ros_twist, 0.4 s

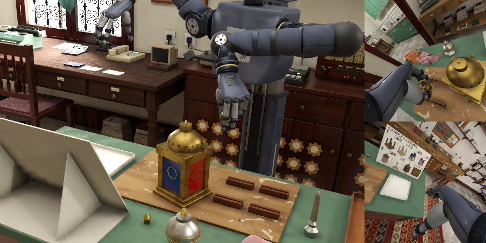R 473 -243 1155, 0 0 -100, 100 0 0, 96, tips 15 -12 123, 21 106 124, 4 106 125, -13 107 122, -28 104 102. L 514 270 1013, 0 1 -100, -54 -84 -1, 13, tips 15 -31 124, 24 -59 125, 6 -60 125, -10 -43 56, -22 -42 50. Base. Camera 1367 899 1433, -68 -63 -37, -69 72 4

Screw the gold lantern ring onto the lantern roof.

right_twist: {linear: {x: 0.000, y: 0.000, z: 0.000}, angular: {x: 0.00, y: 0.00, z: 0.00}}
right_gripper: {position: 0.096}
right_thumb: {thumb_x: 0.000, thumb_y: 0.000, thumb_z: 0.000}
right_index: {index_x: 0.000, index_y: 0.000, index_z: 0.000}
right_middle: {middle_x: 0.000, middle_y: 0.000, middle_z: 0.000}
right_ring: {ring_x: 0.000, ring_y: 0.000, ring_z: 0.000}
right_little: {little_x: 0.000, little_y: 0.000, little_z: 0.000}
left_twist: {linear: {x: 0.147, y: -0.096, z: 0.099}, angular: {x: 0.01, y: 0.00, z: -0.66}}
left_gripper: {position: 0.000}
left_thumb: {thumb_x: 0.000, thumb_y: 0.000, thumb_z: 0.000}
left_index: {index_x: 0.000, index_y: 0.000, index_z: 0.000}
left_middle: {middle_x: 0.000, middle_y: 0.000, middle_z: 0.000}
left_ring: {ring_x: 0.000, ring_y: 0.000, ring_z: 0.000}
left_little: {little_x: 0.000, little_y: 0.000, little_z: 0.000}
cmd_vel: {linear: {x: 0.000, y: 0.000}, angular: {z: 0.000}}
